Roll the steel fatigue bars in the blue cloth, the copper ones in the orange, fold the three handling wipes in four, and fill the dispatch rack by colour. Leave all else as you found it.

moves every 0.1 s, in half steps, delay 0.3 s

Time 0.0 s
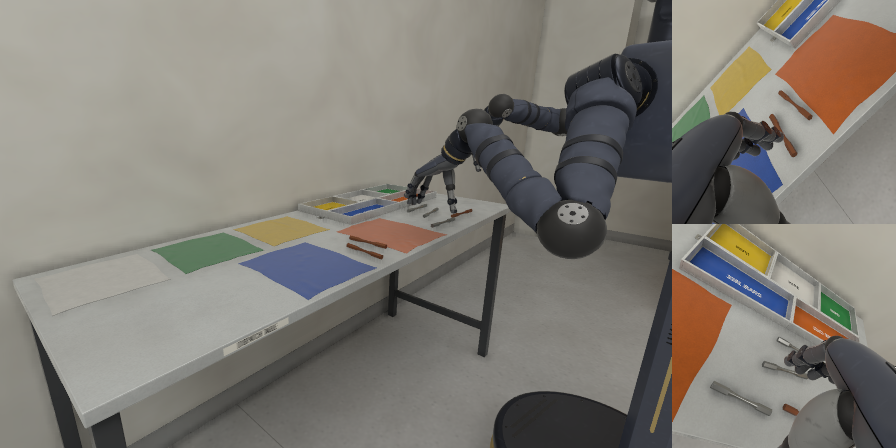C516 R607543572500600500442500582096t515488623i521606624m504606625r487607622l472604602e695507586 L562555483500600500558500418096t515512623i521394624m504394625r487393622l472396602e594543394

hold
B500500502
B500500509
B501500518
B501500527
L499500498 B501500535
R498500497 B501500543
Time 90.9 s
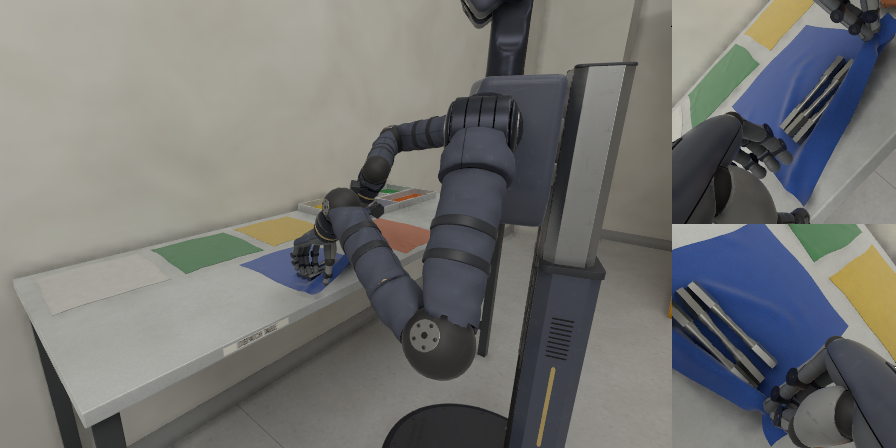C516 R510587495518598490414521546000t514544623i524547625m503548626r490543556l478542551e545520565 L490588449496600506553507415044t515483624i521424626m504424625r487423622l473421609e534571358

hold
hold
hold
hold
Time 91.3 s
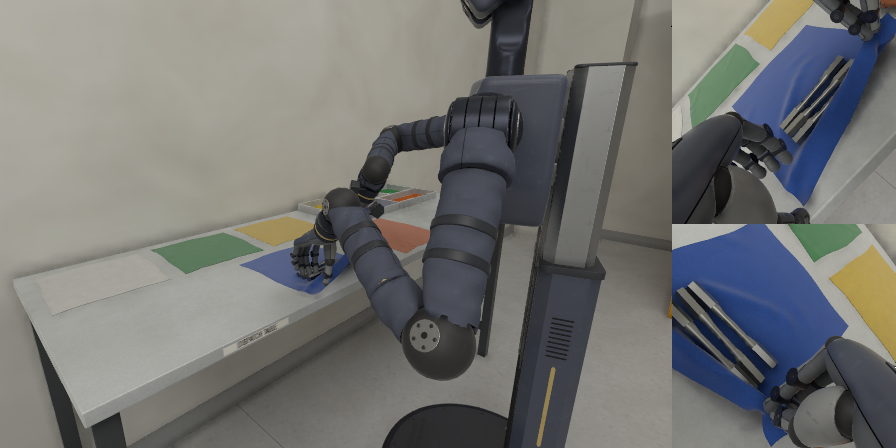C516 R510587495518598490414521546000t514544623i524547625m503548626r490543556l478542551e545520565 L490588449496600506553507415044t515483624i521424626m504424625r487423622l473421609e534571358

hold
hold
hold
hold
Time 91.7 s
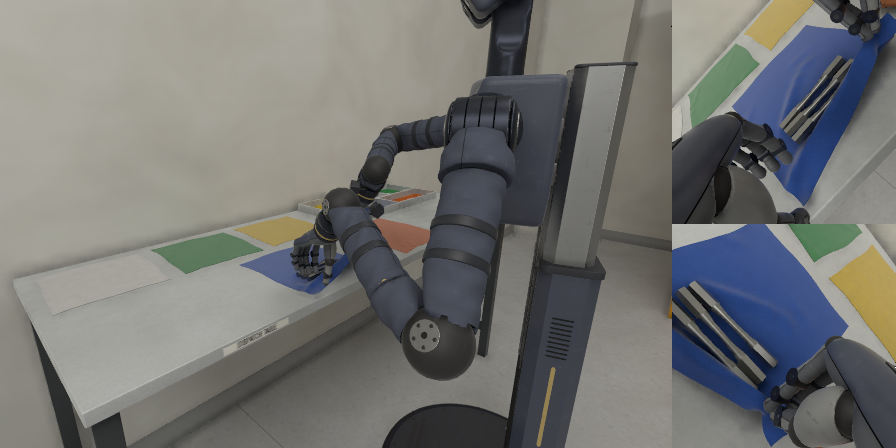C516 R510587495518598490414521546000t514544623i524547625m503548626r490543556l478542551e545520565 L490588449496600506553507415044t515483624i521424626m504424625r487423622l473421609e534571358

L495508506
L491516512499500498500
L488520514498500497500
L488520514
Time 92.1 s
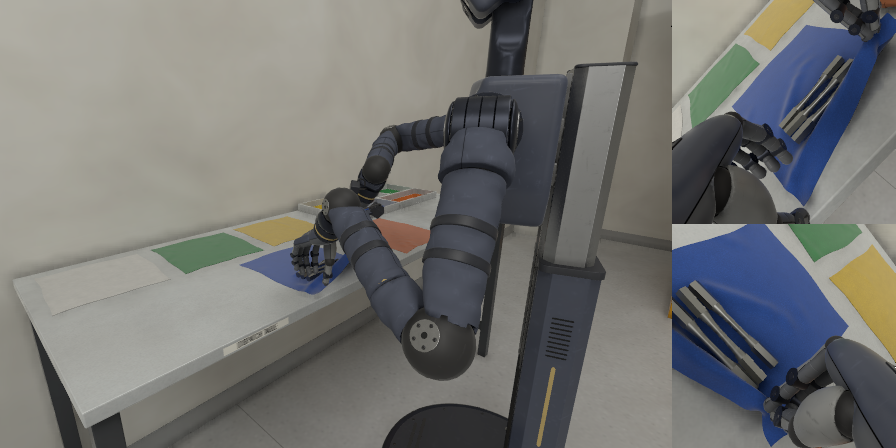C516 R510587495518598490414521546000t514544623i524547625m503548626r490543556l478542551e545520565 L490588449496600506553507415044t515483624i521424626m504424625r487423622l473421609e534571358

L490520510497500500500
L493520508
L495516504
L498512501
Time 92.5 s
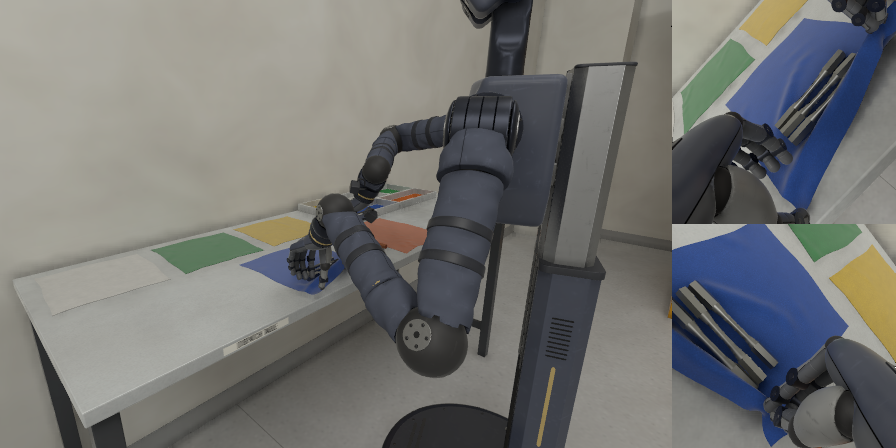C516 R510587495518598490414521546000t514544623i524547625m503548626r490543556l478542551e545520565 L487593452498600504553505415044t515483624i521424626m504424625r487423622l473421609e533573361

L500512500
L502510499
L502508499
L500506500
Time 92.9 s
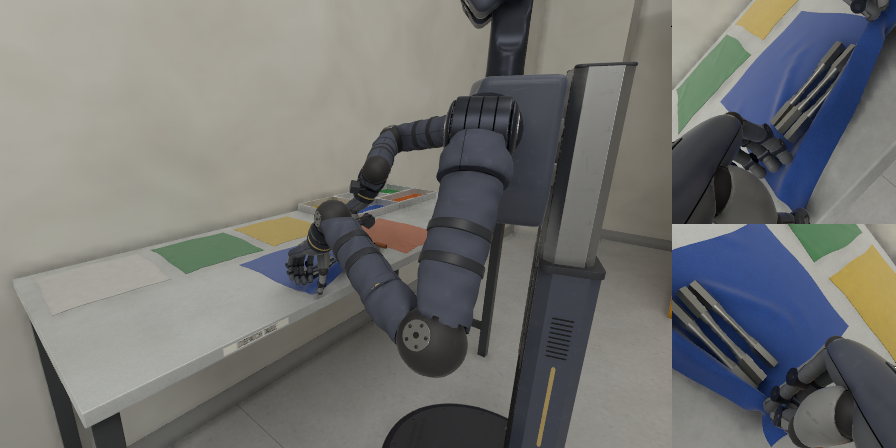C516 R510587495518598490414521546000t514544623i524547625m503548626r490543556l478542551e545520565 L486596453497600503553504415044t515483624i521424626m504424625r487423622l473421609e533574362

L500506500
hold
hold
L500506503t500495500i500506500m500505500r500506500l500505500
hold
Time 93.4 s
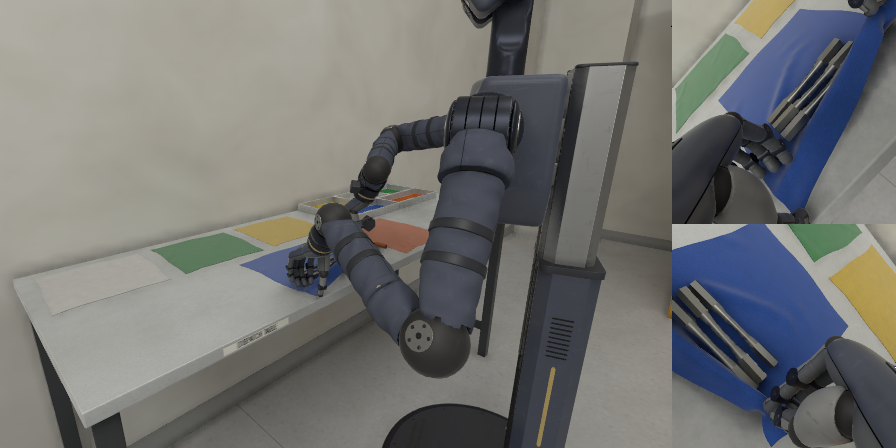C516 R510587495518598490414520546000t514544623i524547625m503548626r490543556l478542551e545520565 L486597453497600503553504415044t515483624i521424626m504424625r487423622l473421609e534574362

L498506504i500506500m500505500r500506500l500505500
L496506505i500506500m500505500r500506500l500505500
L495506506i500506500m500505500r500506500l500505500
L495506506t501500500i500506500m500505500r500506500l500505500
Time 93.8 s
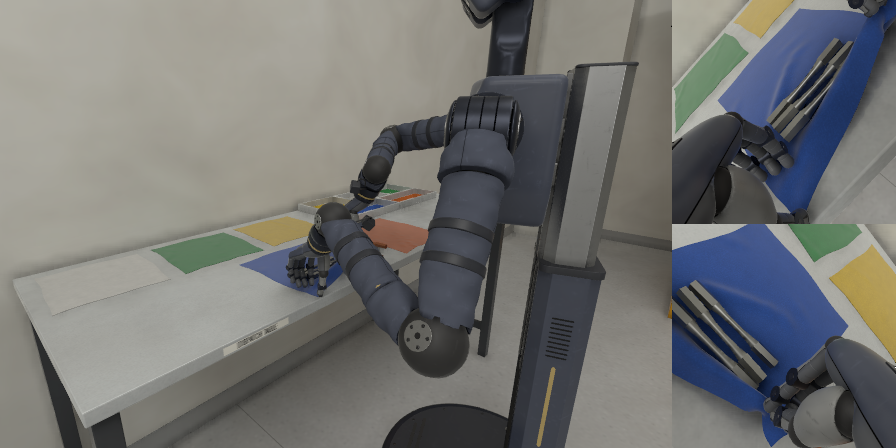C516 R510587495518598490414520546000t514544623i524547625m503548626r490543556l478542551e545520565 L486597453498600503553504415039t514482624i521429626m504428625r487428622l473426609e533574363

L496506505i500506500m500505500r500506500l500505500
L496506505i500506500m500505500r500506500l500505500
L496506505i500506500m500505500r500506500l500505500
Li500506500m500505500r500506500l500505500
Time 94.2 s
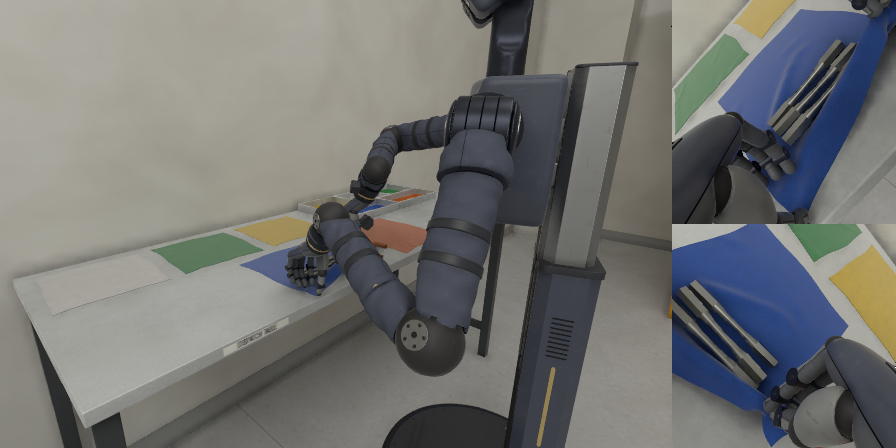C516 R510587495518598490414520546000t514544623i524547625m503548626r490543556l478542551e545520565 L485597454498600503553504415033t515483624i521436626m504434625r487435622l473432609e533574364

L497506502i500507500m500505500r500506500l500505500
Li500507499m500505500r500506500l500505500
Lt500496500i500507499m500505500r500506500l500505500
Li500506499m500505500r500506499l500505500
